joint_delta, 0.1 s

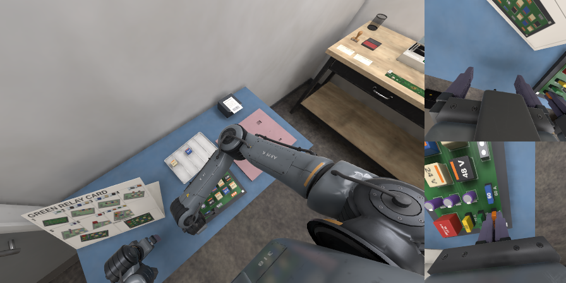R joints 61 2 -115 96 -67 -32 97, 236 24 903, 0 0 -100, -100 5 0, 8. L joints -27 5 -5 124 14 -98 2, 276 250 960, 0 0 -100, 17 -99 0, 94. Torso joints 626. Base. Camera 209 -38 1738, 34 -27 -90, -61 -79 0

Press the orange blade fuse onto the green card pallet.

R499501499500505497497515 B500500500
